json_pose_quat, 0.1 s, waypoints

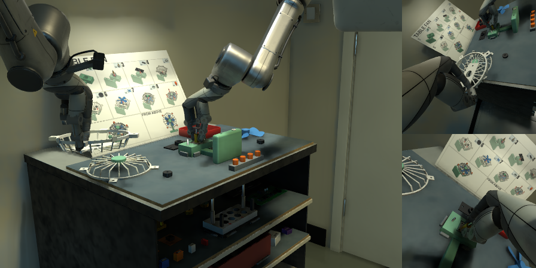R 627 -31 54, 1 2 -100, 99 14 1, 1, tips 16 37 134, 17 61 135, 7 49 68, -11 46 60. L 521 345 132, 0 0 -100, -77 64 0, 7, tips 16 -34 134, 17 -66 136, 7 -48 67, -11 -47 60. Camera -245 675 346, 75 -62 -25, -64 -77 -2
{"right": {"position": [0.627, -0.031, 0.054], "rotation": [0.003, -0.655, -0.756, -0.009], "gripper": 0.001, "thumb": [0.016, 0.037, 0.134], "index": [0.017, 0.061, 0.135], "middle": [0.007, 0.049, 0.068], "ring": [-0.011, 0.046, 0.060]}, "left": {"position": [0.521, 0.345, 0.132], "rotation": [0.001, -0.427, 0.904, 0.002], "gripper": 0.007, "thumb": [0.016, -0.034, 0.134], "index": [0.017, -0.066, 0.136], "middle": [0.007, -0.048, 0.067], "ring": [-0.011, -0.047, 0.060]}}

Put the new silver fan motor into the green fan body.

{"right": {"position": [0.627, -0.031, 0.055], "gripper": 0.000, "thumb": [0.016, 0.036, 0.134], "index": [0.017, 0.060, 0.135], "ring": [-0.011, 0.045, 0.061]}, "left": {"rotation": [-0.001, -0.428, 0.904, 0.000], "gripper": 0.000, "thumb": [0.017, -0.053, 0.128], "index": [0.020, -0.046, 0.128], "middle": [0.007, -0.048, 0.068]}}
